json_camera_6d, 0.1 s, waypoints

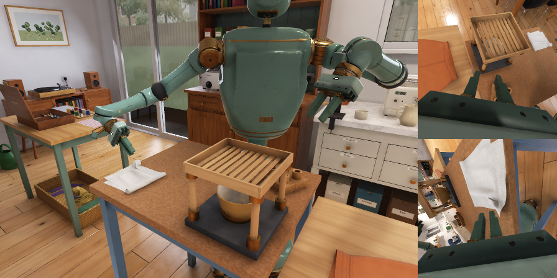R -324 51 1026, 63 76 -19, -51 58 63, 11. L 299 -66 683, -58 82 3, -42 -33 85, 34. Base. Camera 1334, -1 -93 -36
{"right": {"position": [-0.324, 0.051, 1.026], "rotation": [-0.585, 0.297, -0.755, -0.515, 0.583, 0.628], "gripper": 0.011}, "left": {"position": [0.299, -0.066, 0.683], "rotation": [-0.704, -0.474, -0.529, -0.416, -0.328, 0.848], "gripper": 0.034}, "base": [0.000, 0.000, 0.000]}

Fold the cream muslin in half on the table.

{"right": {"position": [-0.326, 0.042, 1.018], "rotation": [-0.584, 0.297, -0.756, -0.568, 0.516, 0.642], "gripper": 0.011}, "left": {"position": [0.300, -0.065, 0.682], "rotation": [-0.699, -0.473, -0.536, -0.427, -0.326, 0.844], "gripper": 0.034}, "base": [0.000, 0.000, 0.000]}
